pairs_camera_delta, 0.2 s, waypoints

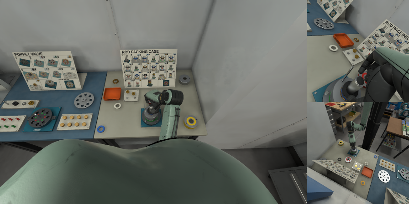R -16 29 831, -12 57 81, -53 -73 44, 42, tips 19 14 143, 19 98 144, 8 53 89, -14 48 79. Base. Head 34 58. Camera 880, 0 -53 -85

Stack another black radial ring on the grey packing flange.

position x=-1 y=-12 z=-18 rotation rx=+2.0 ry=+2.5 rz=-1.6 grip=-1 thumb thumb_x=+0 thumb_y=+0 thumb_z=-1 middle middle_x=+0 middle_y=+0 middle_z=+0 ring ring_x=+0 ring_y=+0 ring_z=+0 | base forward=+0 left=+0 turn_left=+0.0 | head pan=-0.1 tilt=+0.0
